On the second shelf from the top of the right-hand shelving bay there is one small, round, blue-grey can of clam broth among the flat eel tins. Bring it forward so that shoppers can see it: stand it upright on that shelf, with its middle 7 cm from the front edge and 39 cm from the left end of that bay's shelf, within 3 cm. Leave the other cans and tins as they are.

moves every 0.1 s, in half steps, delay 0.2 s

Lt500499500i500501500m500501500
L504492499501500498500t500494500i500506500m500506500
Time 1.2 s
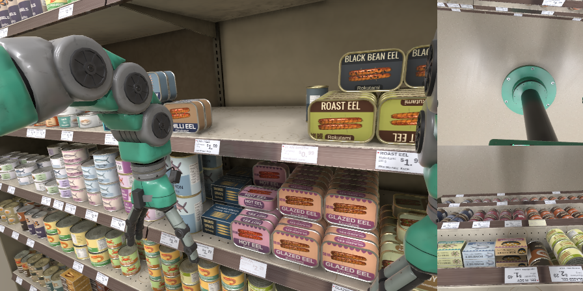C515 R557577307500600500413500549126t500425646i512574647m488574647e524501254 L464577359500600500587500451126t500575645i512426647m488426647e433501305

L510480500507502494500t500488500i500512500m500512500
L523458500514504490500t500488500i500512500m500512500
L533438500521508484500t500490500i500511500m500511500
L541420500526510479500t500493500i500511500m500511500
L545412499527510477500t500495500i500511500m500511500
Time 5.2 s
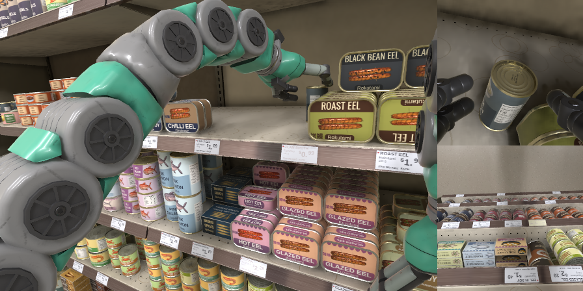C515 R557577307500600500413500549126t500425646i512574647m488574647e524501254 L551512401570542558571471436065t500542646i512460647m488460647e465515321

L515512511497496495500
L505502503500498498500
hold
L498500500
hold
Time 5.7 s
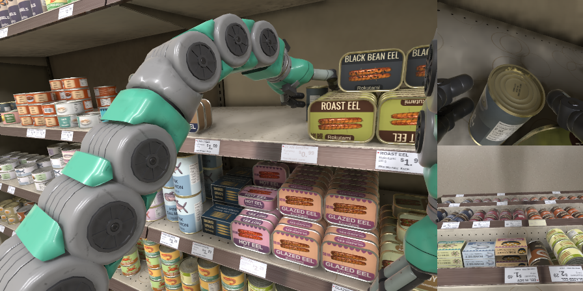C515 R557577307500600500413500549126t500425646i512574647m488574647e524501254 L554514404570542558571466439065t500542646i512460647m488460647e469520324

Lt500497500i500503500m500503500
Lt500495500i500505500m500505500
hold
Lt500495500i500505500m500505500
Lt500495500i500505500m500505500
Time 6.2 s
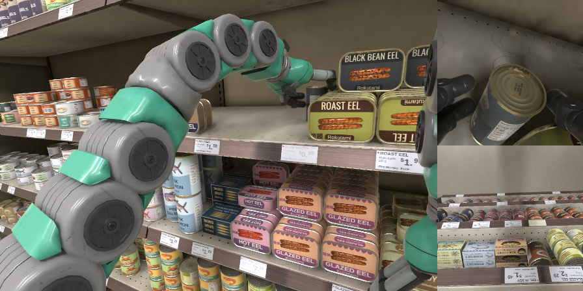C515 R557577307500600500413500549126t500425646i512574647m488574647e524501254 L554515404570542558571466439058t500538646i512463647m488463647e469520324

Lt500495500i500505500m500500499
Lt500500499i500505500m500499500
Lt500501500i500505500
Li500505500
Li500505500
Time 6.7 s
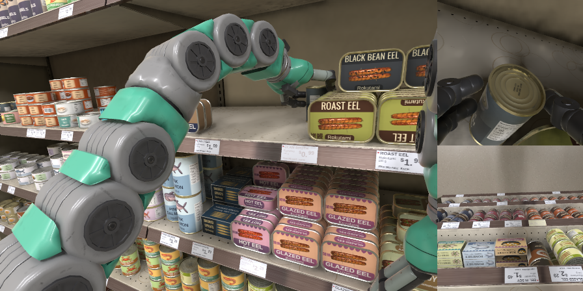C515 R557577307500600500413500549126t500425646i512574647m488574647e524501254 L554514404570542558571466439052t500536645i512469647m488463647e469520324

Li500501500
Lt500493499i500505499m500505500
Lt500486497i500509497m500510498
Lt500482496i500513497m500513498
L498498500i500513497
L491492504t500483496i500514496m500513498
L484486508i500515496m500514498
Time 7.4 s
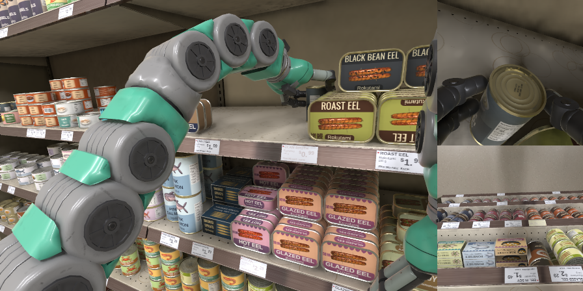C515 R557577307500600500413500549126t500425646i512574647m488574647e524501254 L554514404570542558571466439048t500534645i512473646m488465646e469520324

L476486504
L472488497m500513498
L468488487
L468490487
L469494477
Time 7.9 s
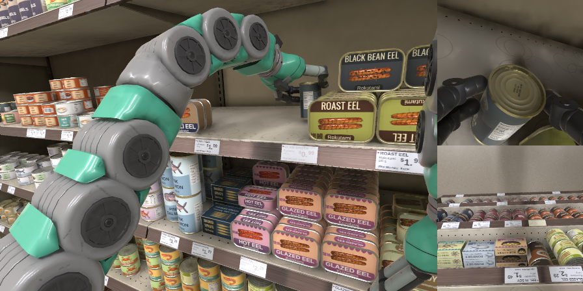C515 R557577307500600500413500549126t500425646i512574647m488574647e524501254 L549511404570541558571466439047t500533645i512473647m488465647e463515322

L467494461
L468498448
L467498440
L460498430
L456502424
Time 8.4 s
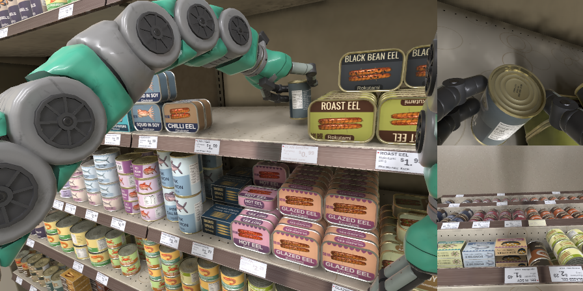C515 R557577307500600500413500549126t500425646i512574647m488574647e524501254 L540510395570541559571466438047t500533645i512473647m488465647e451503308

L461504434
L472510455
L486516479
L496516491
L500514498
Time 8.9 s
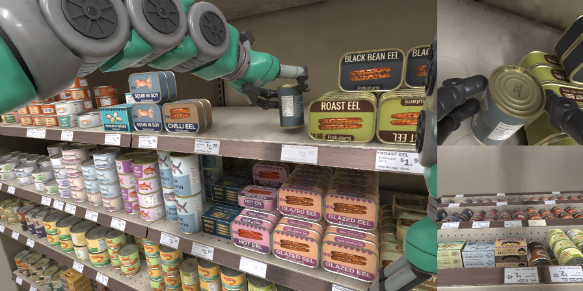C515 R557577307500600500413500549126t500425646i512574647m488574647e524501254 L532512380570541559571466439047t500533645i512473647m488465647e441497294

L500508500
L500504500
hold
hold
Lt500485497i500513497m500512498
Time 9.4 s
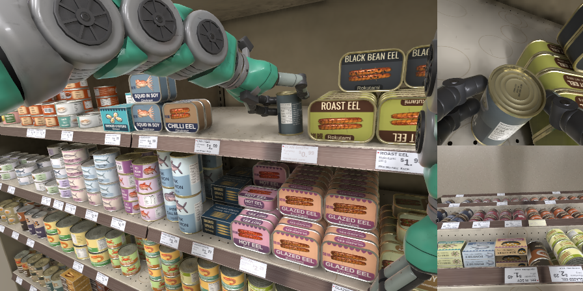C515 R557577307500600500413500549126t500425646i512574647m488574647e524501254 L531514379570541558571466439047t500534645i512473647m488465647e440497293

Lt500493499i500506499m500505499
Lt500501500i500499500m500499500
hold
Lt500501500i500498500m500498500
Lt500501500i500498500m500498500
Lt500503500i500496500m500496500
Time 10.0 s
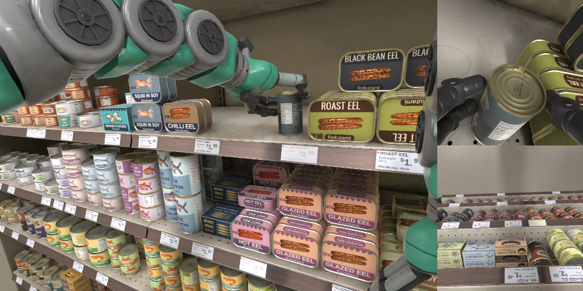C515 R557577307500600500413500549126t500425646i512574647m488574647e524501254 L531514379570541558571466439051t500536645i512471647m488464647e440497293

Lt500507500i500489500m500494500
Lt500508500m500496500
Lt500504500m500499500
Lt500500499
L495498495t500498500
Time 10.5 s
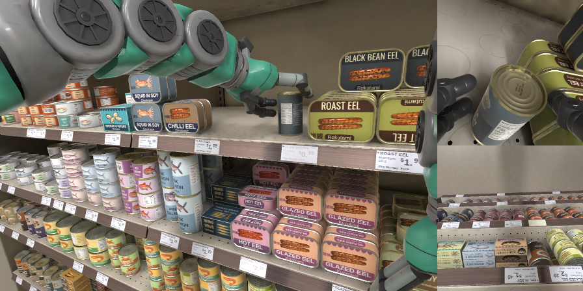C515 R557577307500600500413500549126t500425646i512574647m488574647e524501254 L531514379570541558571466439066t500543646i512461647m488459647e440497293

L484496487
L471490476
L458488465
L446482450
L439478439
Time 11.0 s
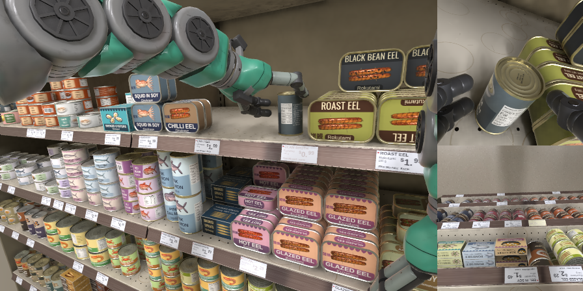C515 R557577307500600500413500549126t500425646i512574647m488574647e524501254 L527514376570541558571466439065t500542645i512460647m488459647e437496290

L441486438
L446486441
L460492454
L474494469
L488496484
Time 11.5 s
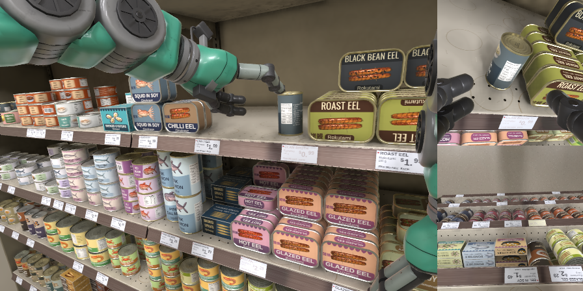C515 R557577307500600500413500549126t500425646i512574647m488574647e524501254 L513510361570541559571466438065t500541645i512460647m488459647e422491275

hold
hold
hold
hold
hold
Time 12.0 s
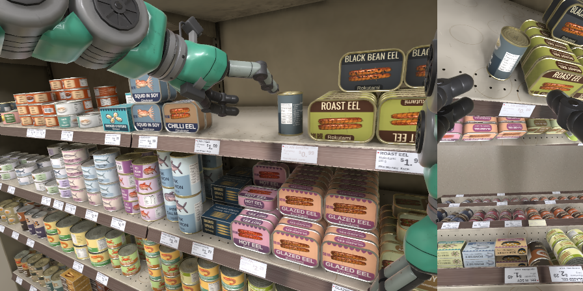C515 R557577307500600500413500549126t500425646i512574647m488574647e524501254 L510509358570541558571466439065t500541645i512460647m488459647e419490271

hold
hold
hold
hold
hold
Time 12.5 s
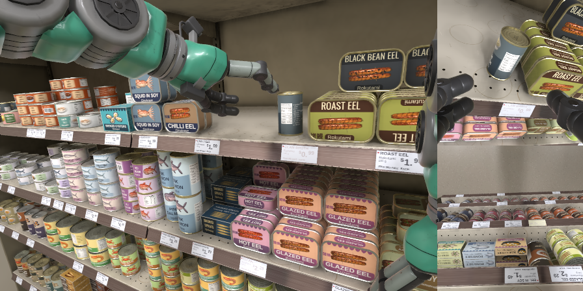C515 R557577307500600500413500549126t500425646i512574647m488574647e524501254 L510509358570542558571466439065t500541645i512460647m488459647e419490271

hold
hold
hold
hold
hold
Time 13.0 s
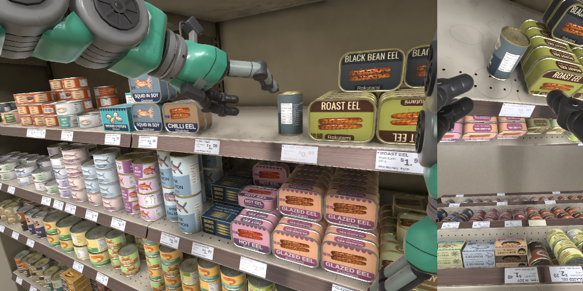C515 R557577307500600500413500549126t500425646i512574647m488574647e524501254 L510509358570542558571466439065t500541645i512460647m488459647e419490271

done
